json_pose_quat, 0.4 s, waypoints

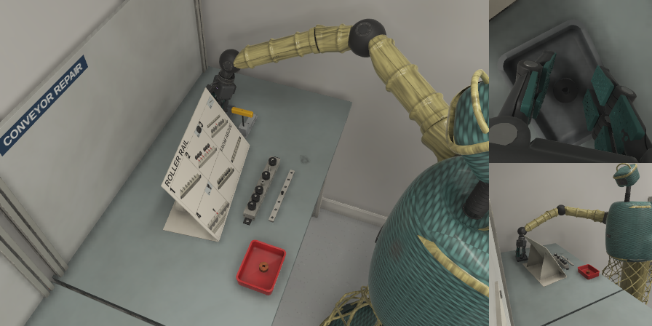R 973 -263 900, 17 30 -94, 86 -51 0, 44. Base. Camera 141 669 2128, 37 -50 -78, -82 -58 -2
{"arm": {"position": [0.973, -0.263, 0.900], "rotation": [0.087, -0.855, -0.489, -0.149], "gripper": 0.044}, "base": [0.000, 0.000, 0.000]}

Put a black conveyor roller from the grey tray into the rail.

{"arm": {"position": [0.974, -0.263, 0.891], "rotation": [0.086, -0.855, -0.488, -0.149]}}
